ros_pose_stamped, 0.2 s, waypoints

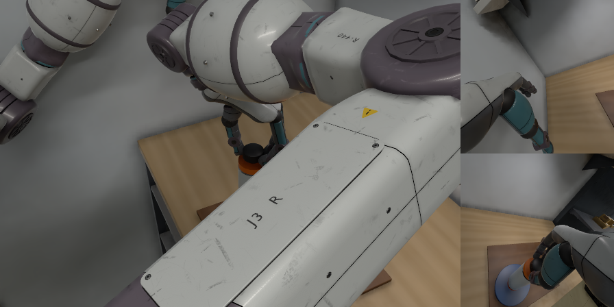R 666 78 221, 0 0 -100, 47 -88 0, 31, tips 21 31 153, 31 83 155, 5 81 155. L 762 347 341, 0 0 -100, -100 0 0, 119, tips 21 13 152, 30 -130 154, 6 -130 154. Camera 192 -350 767, 52 54 -66, 71 -71 -2
right_pose: {position: {x: 0.6662, y: 0.0776, z: 0.2213}, orientation: {x: 0.970, y: 0.243, z: 0.001, w: 0.002}}
right_gripper: {position: 0.0307}
right_thumb: {thumb_x: 0.0213, thumb_y: 0.0308, thumb_z: 0.1535}
right_index: {index_x: 0.0305, index_y: 0.0826, index_z: 0.1548}
right_middle: {middle_x: 0.0052, middle_y: 0.0812, middle_z: 0.1550}
left_pose: {position: {x: 0.7618, y: 0.3466, z: 0.3413}, orientation: {x: 0.707, y: -0.707, z: 0.000, w: 0.000}}
left_gripper: {position: 0.1190}
left_thumb: {thumb_x: 0.0213, thumb_y: 0.0135, thumb_z: 0.1519}
left_index: {index_x: 0.0300, index_y: -0.1296, index_z: 0.1536}
left_middle: {middle_x: 0.0058, middle_y: -0.1301, middle_z: 0.1545}

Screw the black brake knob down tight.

right_pose: {position: {x: 0.6665, y: 0.0798, z: 0.2219}, orientation: {x: 0.886, y: 0.463, z: -0.001, w: -0.002}}
right_gripper: {position: 0.0468}
right_thumb: {thumb_x: 0.0212, thumb_y: 0.0235, thumb_z: 0.1535}
right_index: {index_x: 0.0301, index_y: 0.0914, index_z: 0.1548}
right_middle: {middle_x: 0.0055, middle_y: 0.0931, middle_z: 0.1542}
left_pose: {position: {x: 0.7617, y: 0.3467, z: 0.3410}, orientation: {x: 0.707, y: -0.707, z: 0.000, w: 0.000}}
